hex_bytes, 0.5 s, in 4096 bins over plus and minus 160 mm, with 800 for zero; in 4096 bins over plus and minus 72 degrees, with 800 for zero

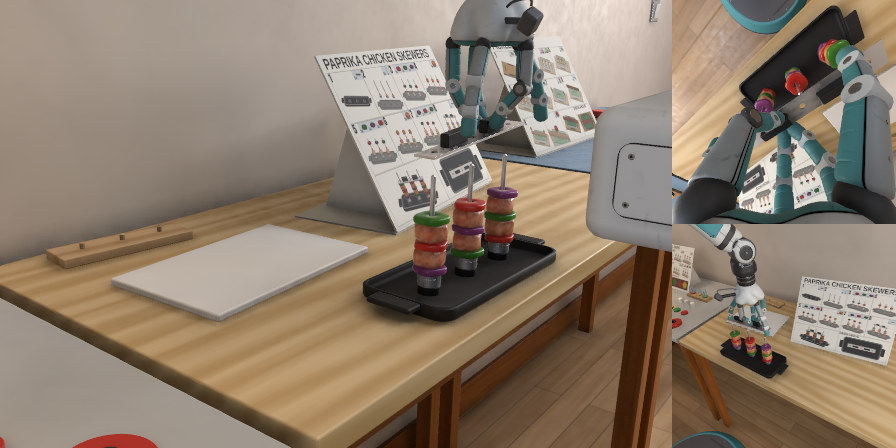R 189 129 901, 0 100 0, -74 0 67, 8, tips 0 -12 146, 89 -29 145, 6 10 146, -7 10 146, -89 -29 145. Base. Camera 334, 0 29 96, 100 0 0

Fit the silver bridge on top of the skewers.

8307F38018048097EEF8A80080080080080080080D7F38007F27FE800800800800800800800
